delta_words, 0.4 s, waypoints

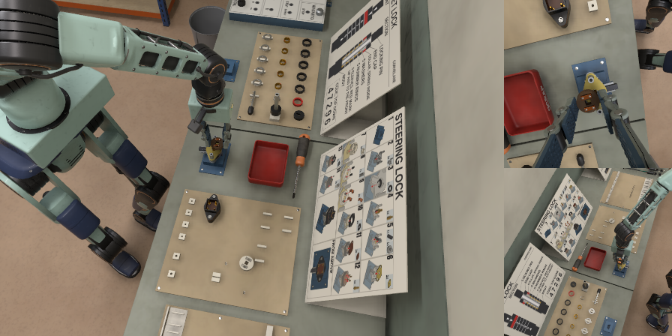R -95 868 569, 0 100 0, -99 0 14, 35. Base. Camera 1768, 0 87 49, 100 0 0

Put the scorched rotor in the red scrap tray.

R right 80 near 20 tipaway 0 close 35 B500500500
